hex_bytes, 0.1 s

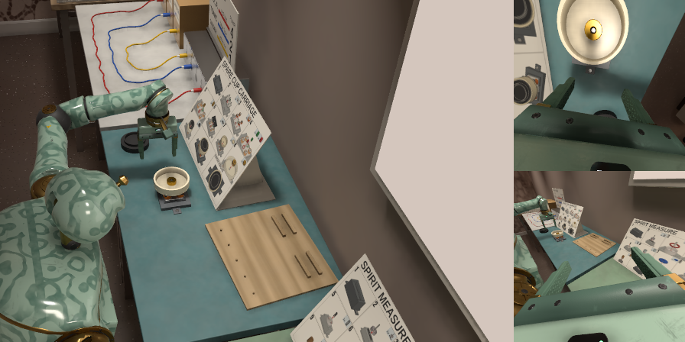R -54 1021 658, 40 22 89, 91 -24 -34, 110. L -196 1253 1520, 0 100 0, -97 0 -23, 86. Base. Camera 1347, 5 65 76, 100 -8 0

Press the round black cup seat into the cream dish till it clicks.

80080080080080080000077F8278157FB80F72C380800800800
